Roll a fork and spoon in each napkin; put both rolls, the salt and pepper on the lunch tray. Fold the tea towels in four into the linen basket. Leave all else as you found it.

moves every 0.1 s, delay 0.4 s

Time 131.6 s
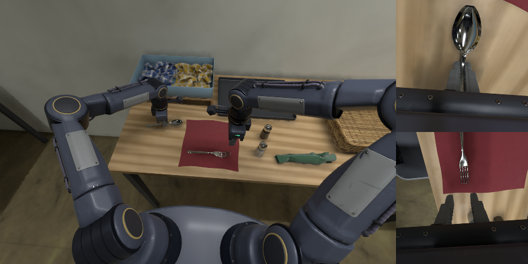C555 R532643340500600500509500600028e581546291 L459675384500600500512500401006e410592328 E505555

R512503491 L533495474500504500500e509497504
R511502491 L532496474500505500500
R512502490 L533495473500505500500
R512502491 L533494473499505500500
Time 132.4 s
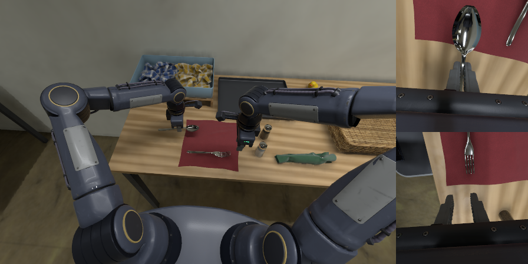C555 R539644335500600501509499600028e584544286 L480665367499600501502501400006e416583328 E505555

L528504479500504500500
L528503479500504499500
L528504479500504499500
L528504479500504500500
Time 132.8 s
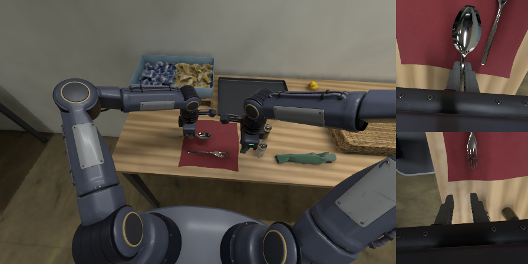C555 R542645333500600500509500600028e585543284 L494665357500600500495500400006e423582331 E505555

L527504480500504500500e523506507
L517505487
L507507494
L503508497
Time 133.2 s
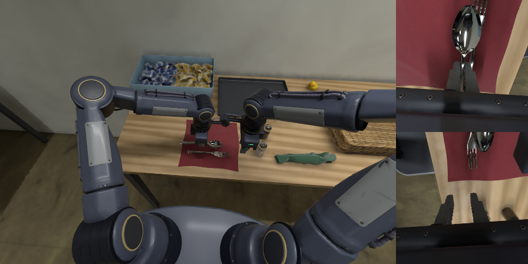C555 R542645333500600500509500600028e585543284 L506667349500600500490500401006e431583334 E505555

L502508498
L501504499
hold
L500499499
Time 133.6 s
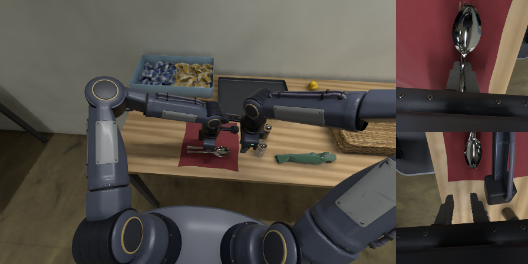C555 R542645333500600500509500600028e585543284 L512670344500600500487500401006e439585337 E505555

hold
L500500499
L500504499
L500507499500501500515
L500505499500501500512
hold
